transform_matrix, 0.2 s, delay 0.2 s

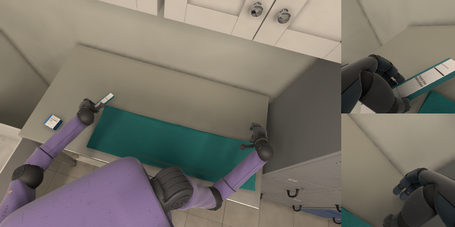R 77 -763 92, 7 -24 -97, 70 -68 22, 40, tips 17 12 106, 26 68 106, 7 68 106. L 589 -126 64, 12 -32 -94, -94 -33 -1, 25, tips 17 -19 105, 26 -59 106, 7 -59 106. Camera 20 -188 1034, 34 -26 -91, -48 -87 7
right matrix: 0.708 0.703 0.068 0.077 0.696 -0.678 -0.238 -0.763 -0.121 0.216 -0.969 0.092; gripper: 0.040; thumb: 0.017 0.012 0.106; index: 0.026 0.068 0.106; middle: 0.007 0.068 0.106
left matrix: 0.304 -0.945 0.123 0.589 -0.891 -0.327 -0.315 -0.126 0.338 -0.014 -0.941 0.064; gripper: 0.025; thumb: 0.017 -0.019 0.105; index: 0.026 -0.059 0.106; middle: 0.007 -0.059 0.106

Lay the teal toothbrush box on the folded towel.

left matrix: 0.045 -0.999 0.023 0.523 -0.940 -0.051 -0.338 -0.167 0.339 -0.007 -0.941 0.069; gripper: 0.010; thumb: 0.018 -0.033 0.102; index: 0.026 -0.049 0.103; middle: 0.007 -0.054 0.105
